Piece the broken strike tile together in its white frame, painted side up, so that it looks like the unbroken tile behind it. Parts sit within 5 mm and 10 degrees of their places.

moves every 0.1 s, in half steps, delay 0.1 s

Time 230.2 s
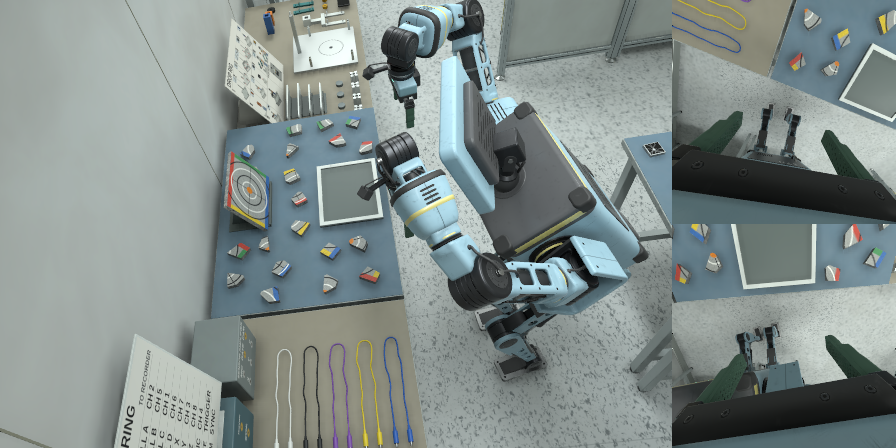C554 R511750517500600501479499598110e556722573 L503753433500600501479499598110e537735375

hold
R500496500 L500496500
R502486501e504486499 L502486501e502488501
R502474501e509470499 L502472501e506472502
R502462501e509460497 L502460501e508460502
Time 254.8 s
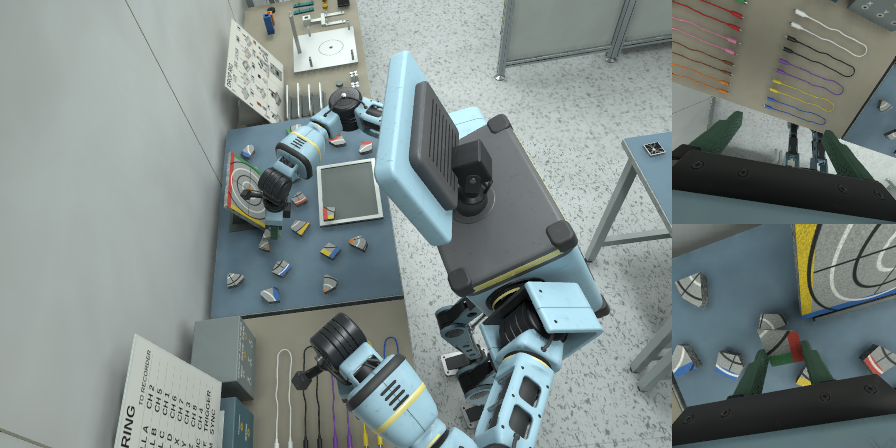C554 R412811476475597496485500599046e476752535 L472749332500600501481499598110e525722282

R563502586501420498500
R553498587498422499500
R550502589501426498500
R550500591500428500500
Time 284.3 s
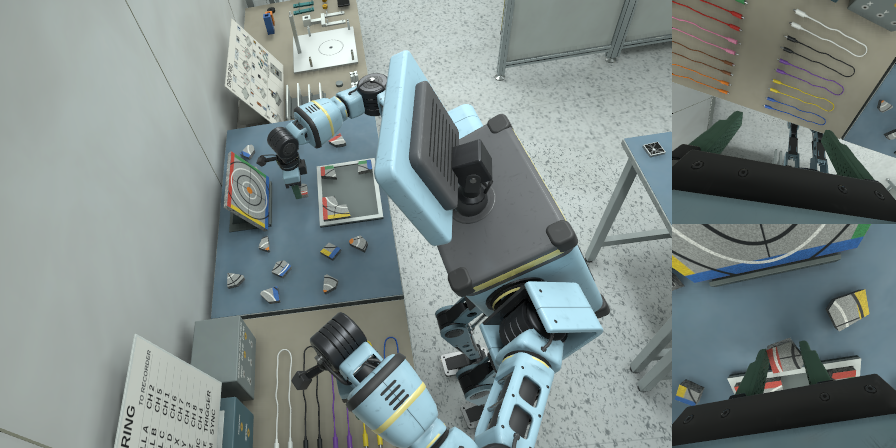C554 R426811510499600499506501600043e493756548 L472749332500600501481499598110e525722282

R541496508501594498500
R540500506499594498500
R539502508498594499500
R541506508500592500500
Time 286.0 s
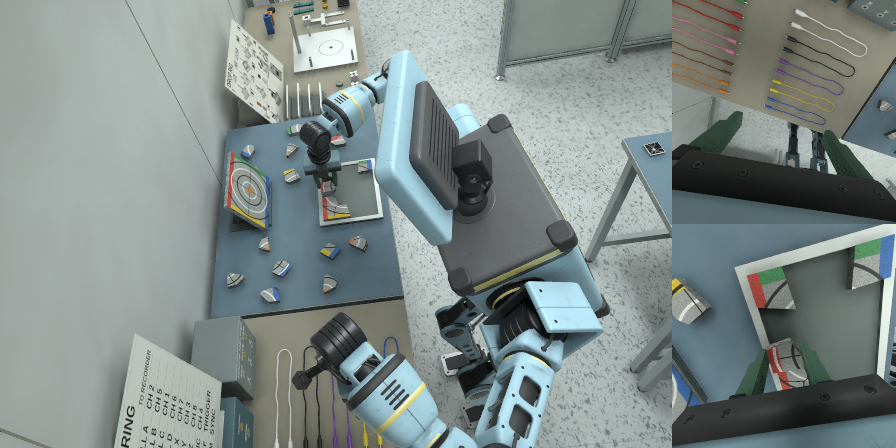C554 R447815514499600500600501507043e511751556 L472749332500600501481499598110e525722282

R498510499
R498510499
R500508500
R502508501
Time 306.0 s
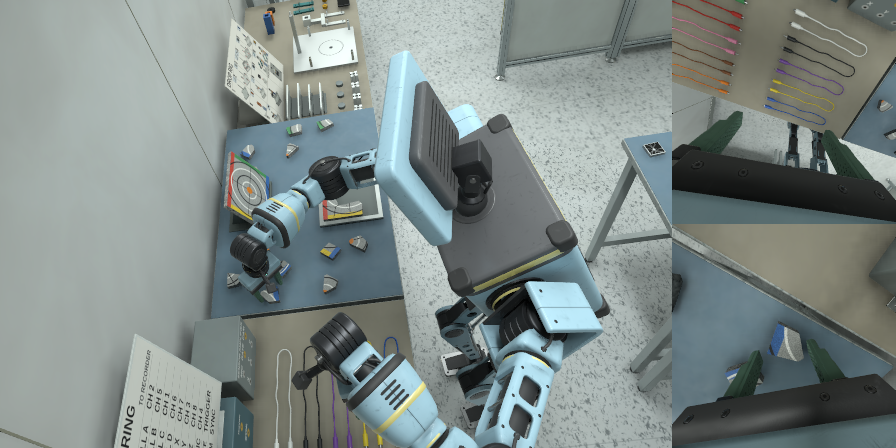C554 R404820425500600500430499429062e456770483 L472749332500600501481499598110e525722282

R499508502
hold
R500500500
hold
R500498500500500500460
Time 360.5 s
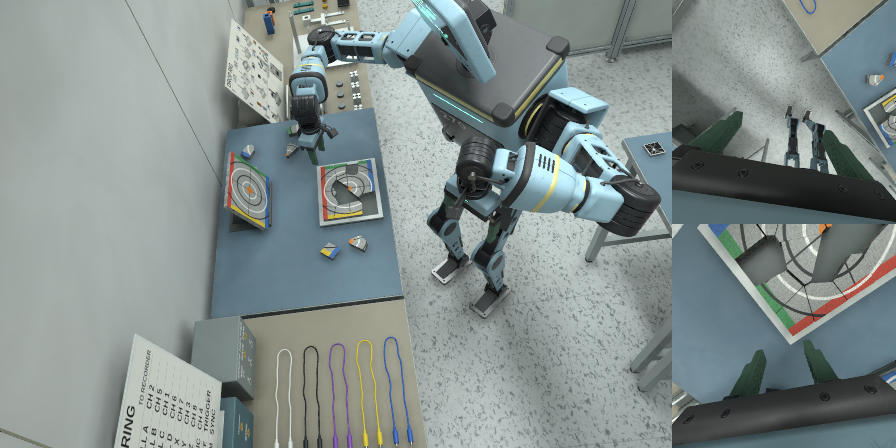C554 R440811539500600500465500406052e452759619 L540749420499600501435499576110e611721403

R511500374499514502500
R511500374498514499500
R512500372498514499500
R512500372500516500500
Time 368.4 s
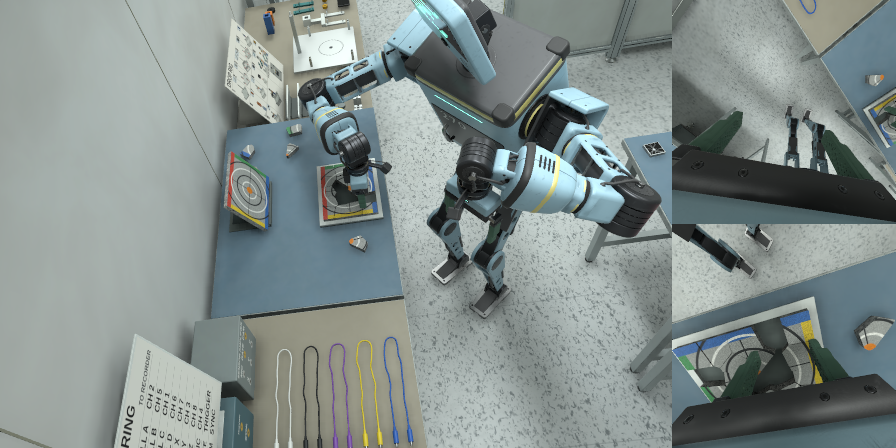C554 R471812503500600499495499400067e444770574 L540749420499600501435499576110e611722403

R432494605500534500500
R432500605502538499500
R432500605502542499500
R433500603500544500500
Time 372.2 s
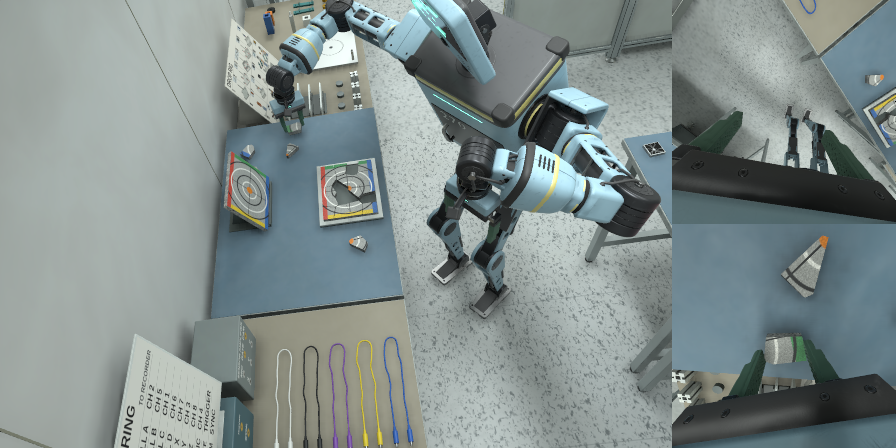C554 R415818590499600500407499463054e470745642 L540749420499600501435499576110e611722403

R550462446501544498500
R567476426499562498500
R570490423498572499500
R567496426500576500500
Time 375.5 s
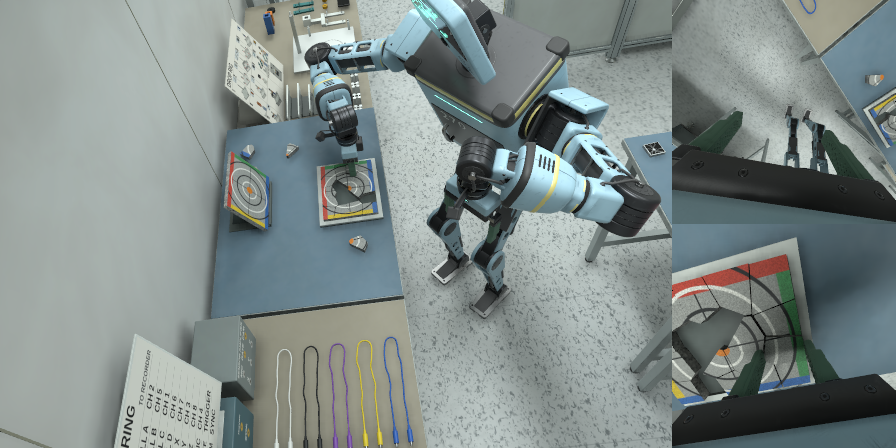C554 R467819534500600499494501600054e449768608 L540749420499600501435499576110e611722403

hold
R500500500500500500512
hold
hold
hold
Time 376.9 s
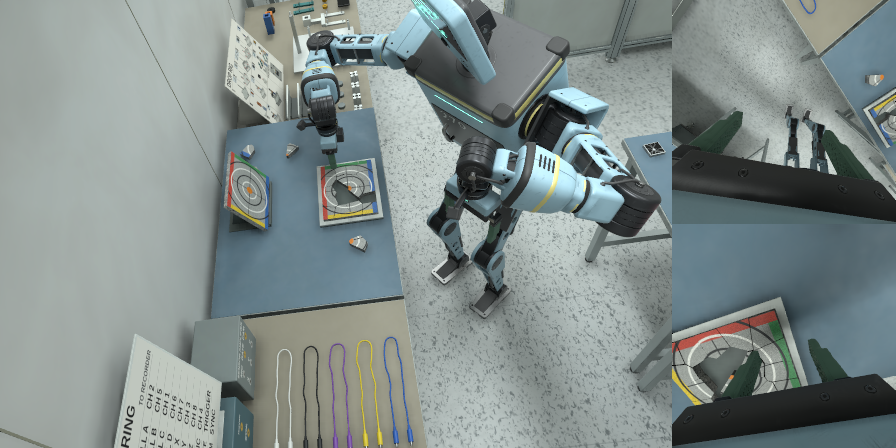C554 R446811542500600499506501600066e453759619 L540749420499600501435499576110e611722403

R388498545500524500500
R388500545500526500500
R388502543500528500500
R388502543501528502500
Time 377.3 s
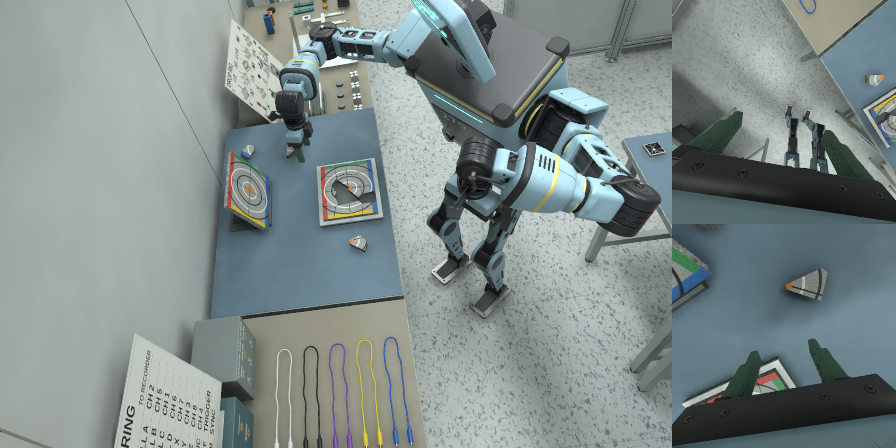C554 R421811552501600499525501597066e454758621 L540749420499600501435499576110e611722403

R388500543501526502500
R388500543499526502500
R389502541499524502500
R389504541502522501500e477502447
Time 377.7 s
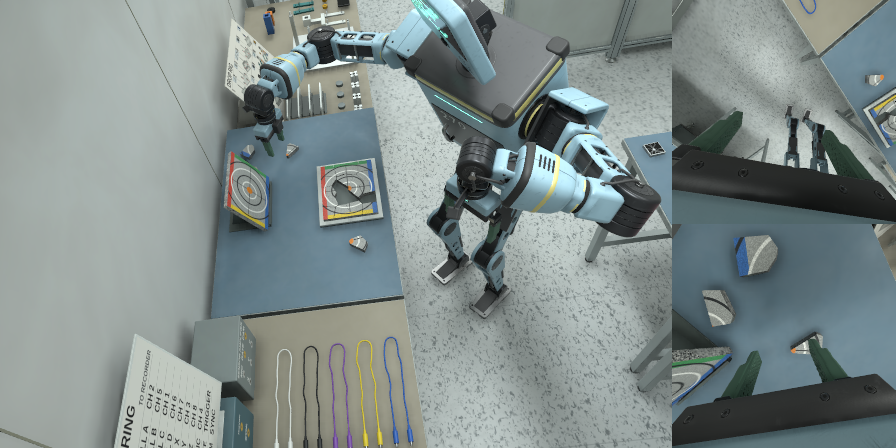C554 R400811560500600499542501591066e451759617 L540749420499600501435499576110e611722403

R401506537502518501500
R420506528501512502500
R442508520501508502500
R458508514501506502500
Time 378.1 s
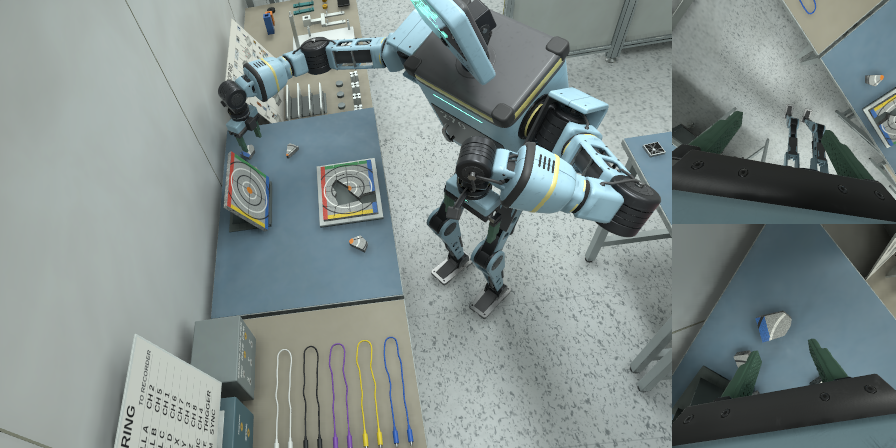C554 R376812569500600499555501584066e445760602 L540749420499600501435499576110e611722403

R477506508
hold
hold
hold
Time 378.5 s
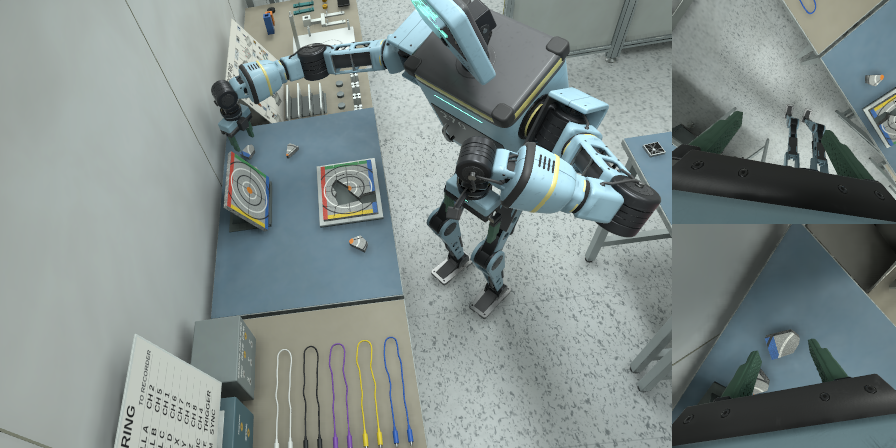C554 R372813571499600499556501583066e444760599 L540749420499600501435499576110e611722403

R499512498
R499526498
R500534500
R500532500
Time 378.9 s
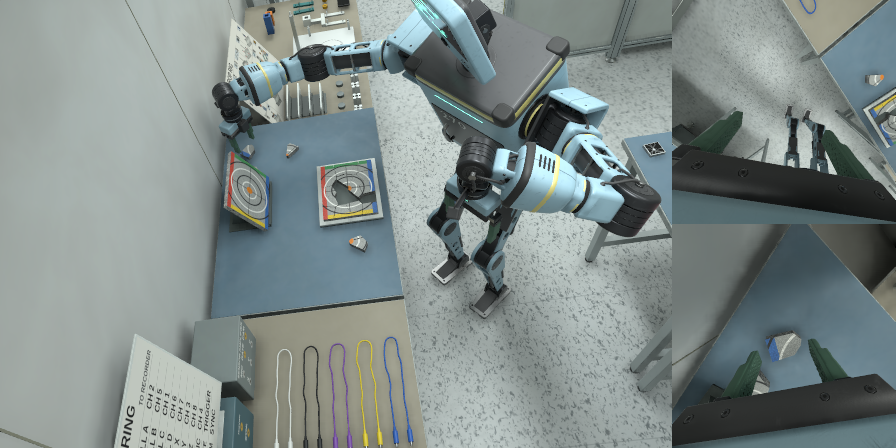C554 R372817571499600500556501583066e444762598 L540749420499600501435499576110e611722403

R500524500
R500518500
hold
hold
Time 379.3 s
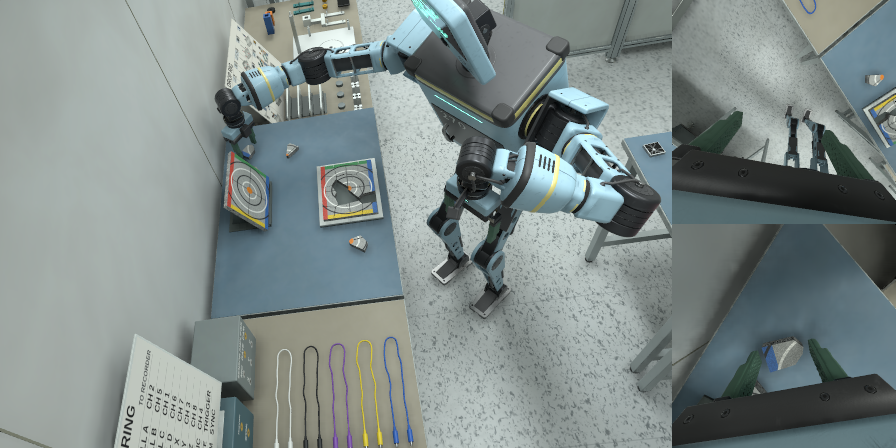C554 R372822571499600500556501583066e445763597 L540749420499600501435499576110e611722403

hold
R500500500500500500460
R500500500500500500460
R500500500500500500460
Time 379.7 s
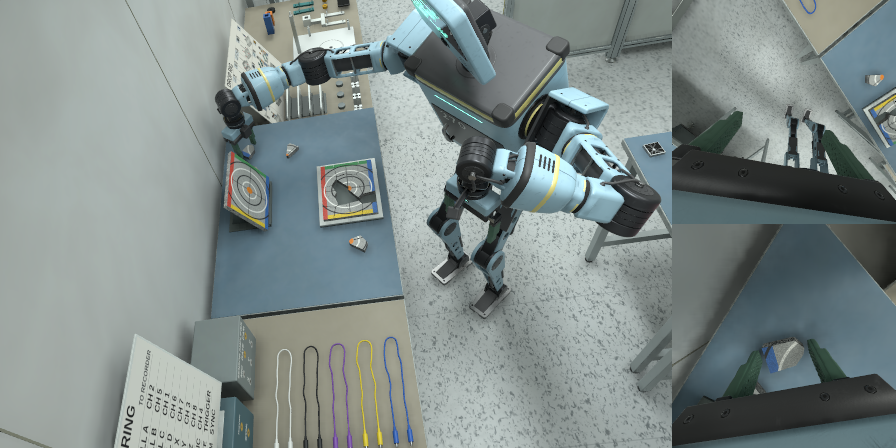C554 R372822571499600499556501583054e445763597 L540749420499600501435499576110e611722403

R500500500500500500490
R500492500500500500490
R500476500500500500490
R511462493500494500500
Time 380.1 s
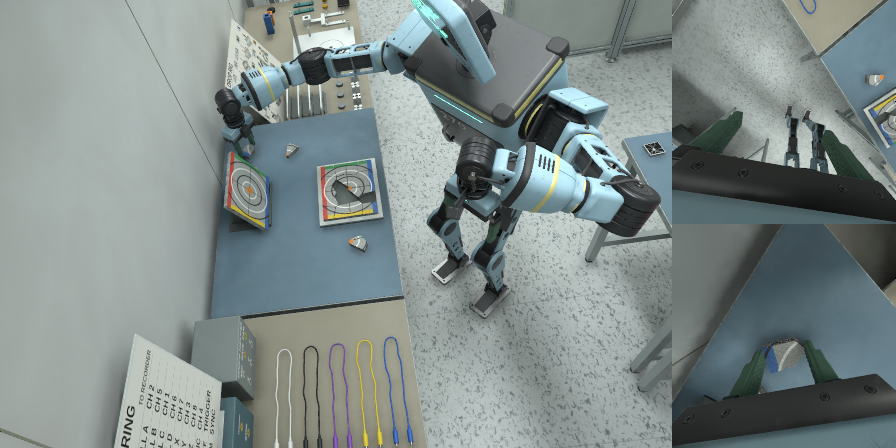C554 R372819571499600500556501583053e445762598 L540749420499600501435499576110e611722403

R529452480500486500500
R552456466500476500500
R573472451500464500500e514490548
R589486442501454498500e514492542
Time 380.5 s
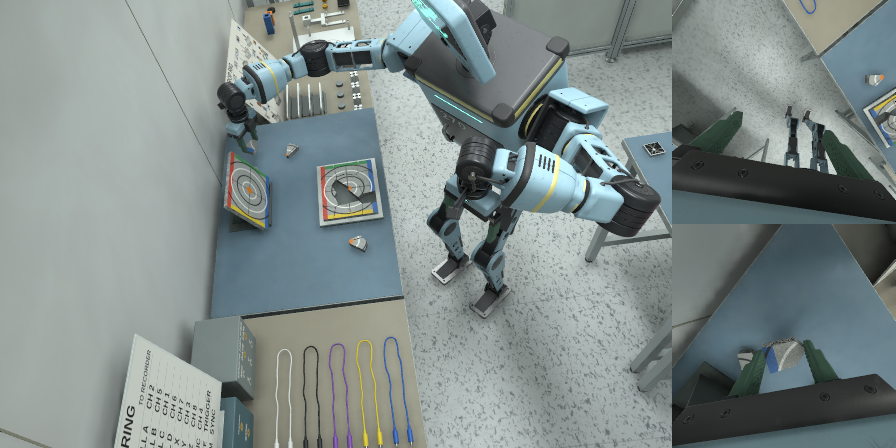C554 R383811563498600500540501592053e447760607 L540749420499600501435499576110e611722403

R598494434499446498500
R602500433499440498500
R603500431501434498500
R603500431501430498500
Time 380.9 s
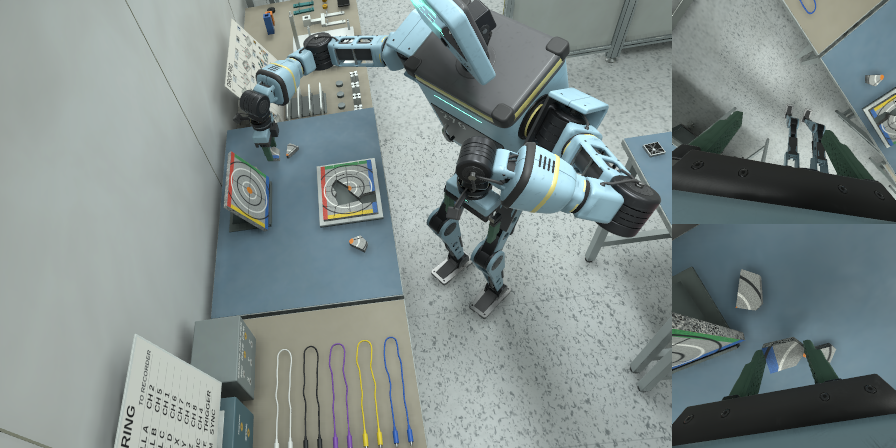C554 R402810551499600500503500600053e449760612 L540749420499600501435499576110e611722403

R603500429501426498500
R603500429501424498500e492504479
R601500430501424498500
R601500429499424498500
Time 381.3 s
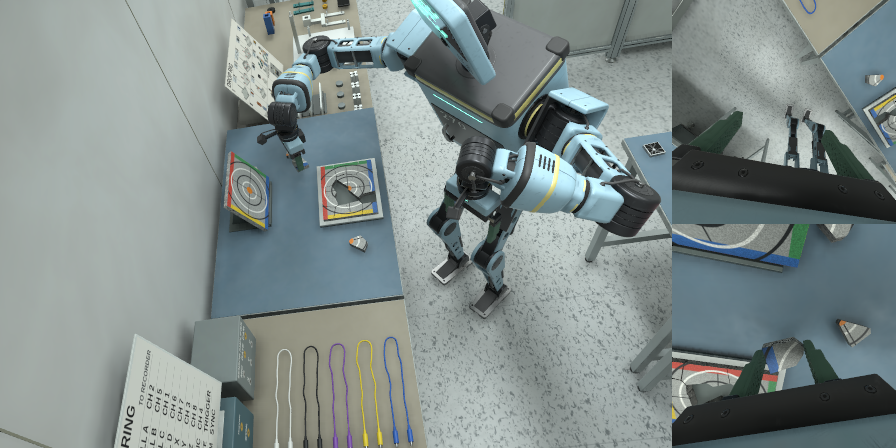C554 R427810534499600500443499582053e447762608 L540749420499600501435499576110e611722403

R603502429499426498500
R603502431500428500500
R603500431500432500500
R603500431500436500500e487512421
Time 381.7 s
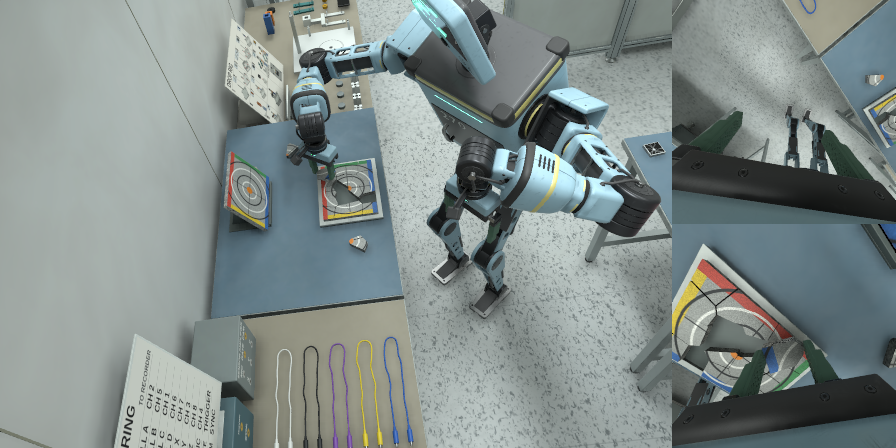C554 R450811518499600500408499540053e445766594 L540749420499600501435499576110e611722403

R601502430500442500500
R595506435501450498500
R582508445501462498500
R563510459498474499500
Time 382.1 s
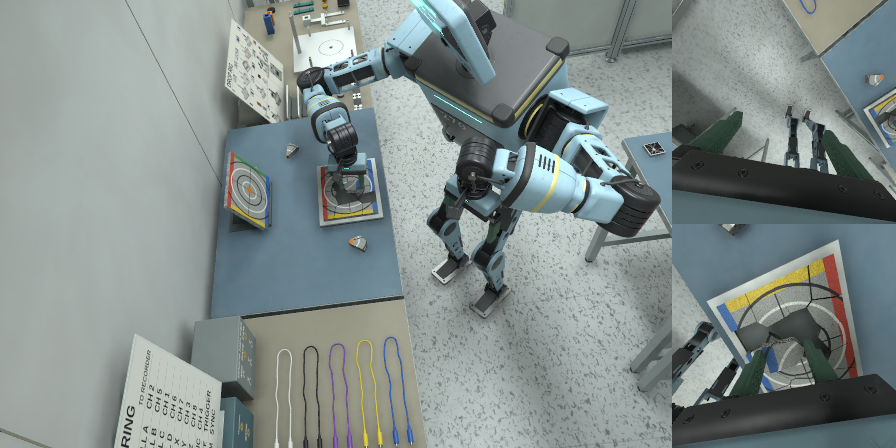C554 R470812505500600500400500503053e444770575 L540749420499600501435499576110e611722403

R545510470498482499500
R529508482500490500500
R513504491500496500500
hold
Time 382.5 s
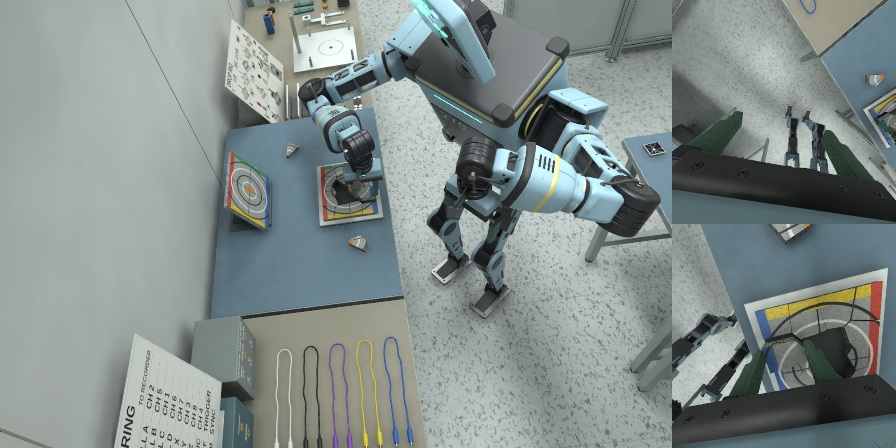C554 R478814500499600500400499494053e445772568 L540749420499600501435499576110e611722403

hold
hold
R499502502
R500506500
R500510500
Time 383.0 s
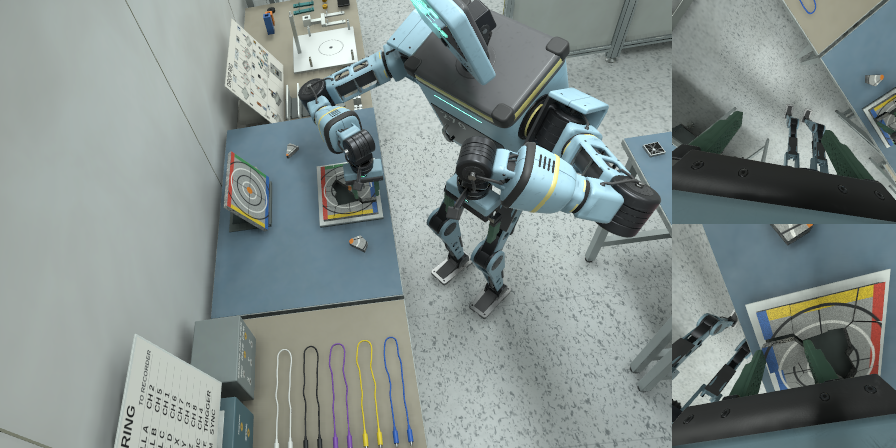C554 R477814500500600499400500494053e445772569 L540749420499600501435499576110e611722403

R500510500
R500508500
R500508500
R500508500
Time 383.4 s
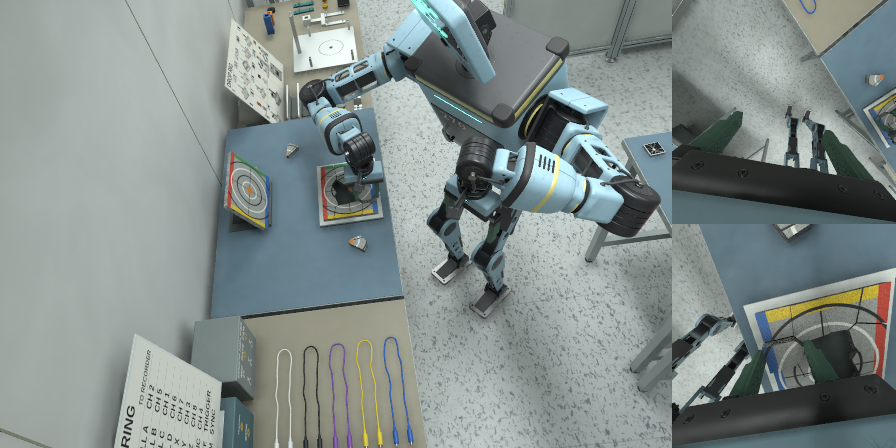C554 R477816500500600499400500494053e445773569 L540749420499600501435499576110e611722403

R500508500
R500508500
R500508500
R500506500
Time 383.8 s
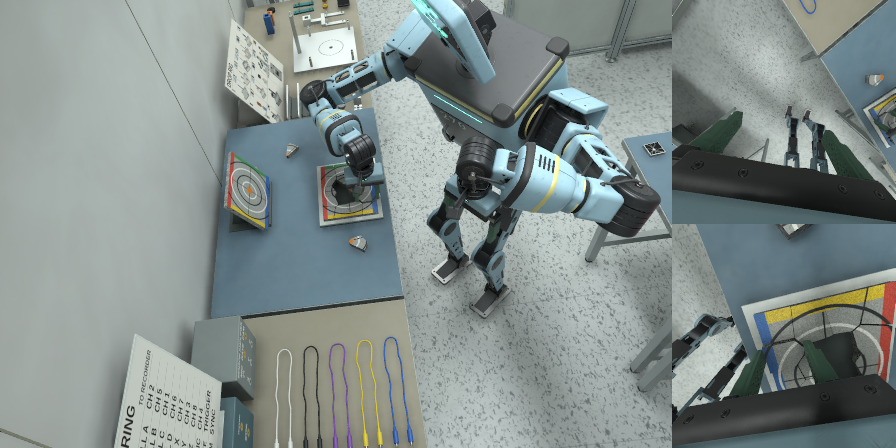C554 R477818500500600499400500494053e445774569 L540749420499600501435499576110e611722403

hold
hold
R500500500501500498514
hold
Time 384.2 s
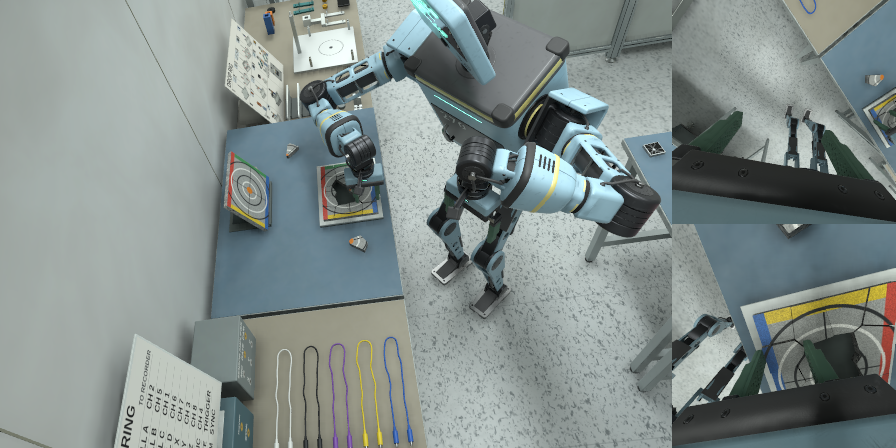C554 R477819500500600499400500494057e446774569 L540749420499600501435499576110e611722403

hold
hold
hold
R500490500
R499478498
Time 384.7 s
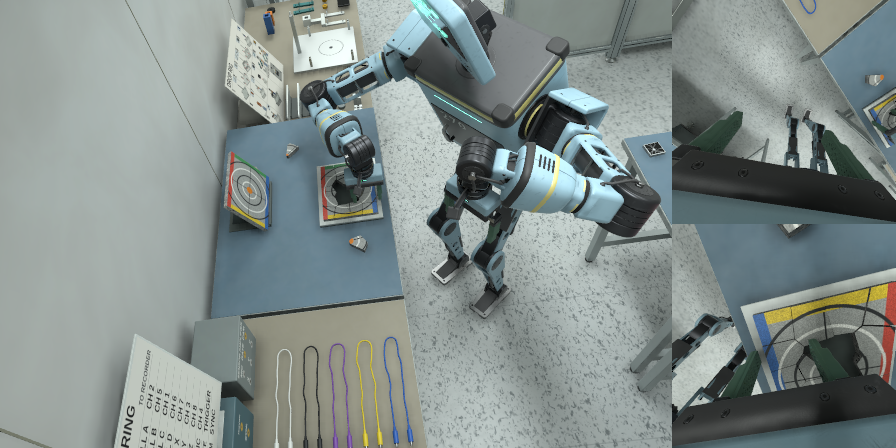C554 R477818500500600500400500494067e445774569 L540749420499600501435499576110e611722403

R496470480500506500500
R490468457500514500500
R484478430500522500500e508482440
R479488410500530500500
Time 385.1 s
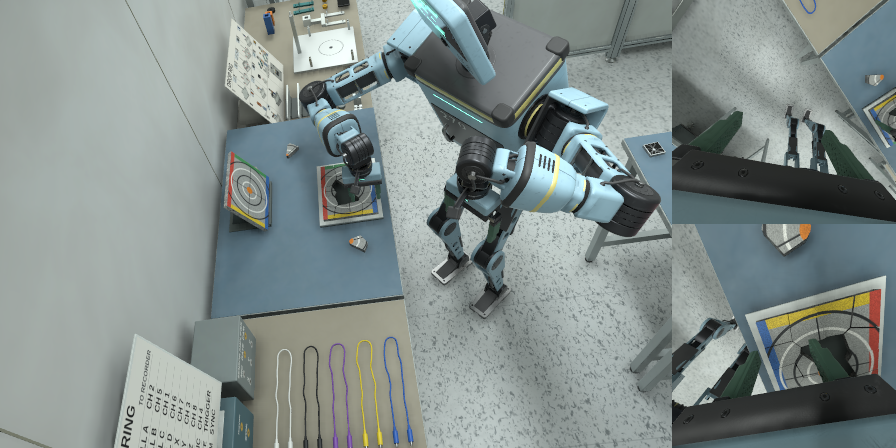C554 R476812493500600499400500501067e446771561 L540749420499600501435499576110e611722403

R479496404500534500500
R478502401500536500500
R479506412499530502500
R482508428499524502500
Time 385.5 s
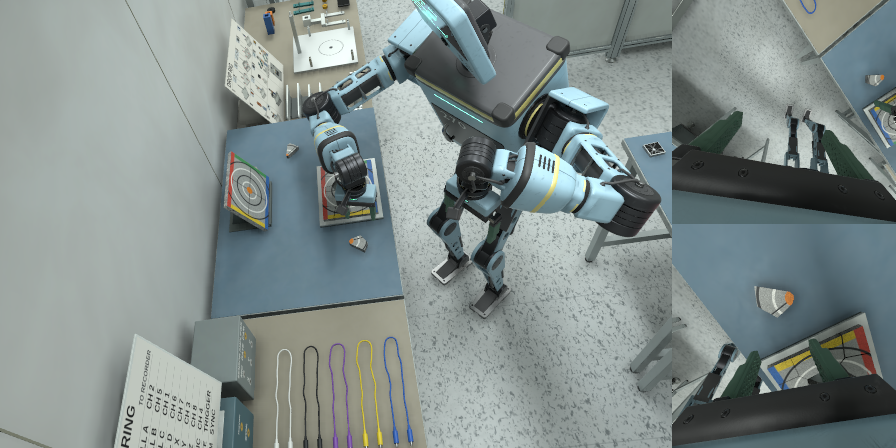C554 R471811472501600500404501526067e452769543 L540749420500600501435499576110e611721403

R487508446499516502500
R493508462498508501500
R496506480498504499500
hold
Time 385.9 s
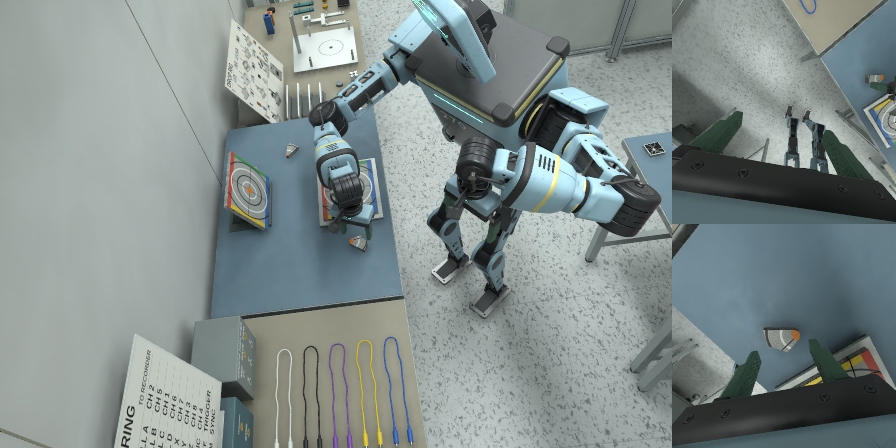C554 R469813462500600500407500536067e455769537 L540749420499600501435499576110e611721403

hold
R499512502
R500526500
R500534500
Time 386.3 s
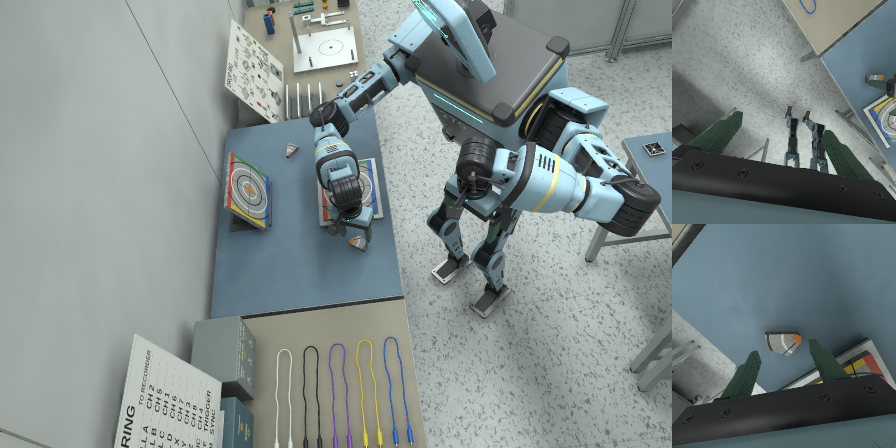C554 R468815461501600500407501536067e456770537 L540749420499600501435499576110e611721403

R500532500499498502500
R500526500
R500516500
R500508500
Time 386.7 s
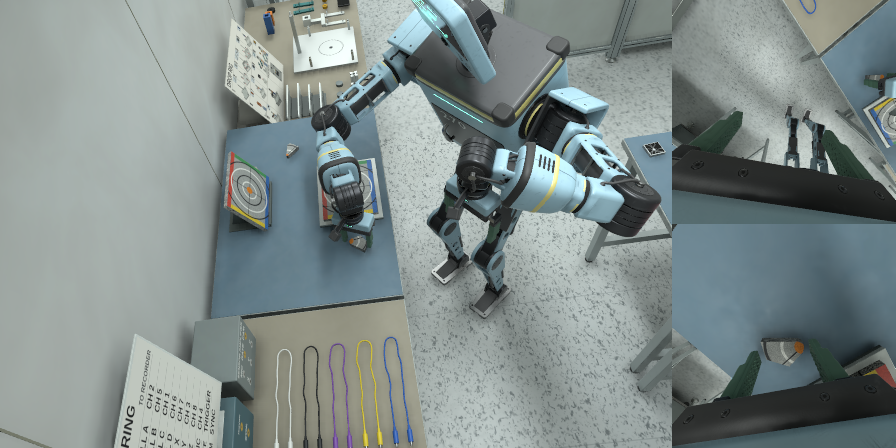C554 R468821461500600499407500536067e456773537 L540749420499600501435499576110e611721403

hold
hold
hold
R500500500500500500460
R500500500500500500460
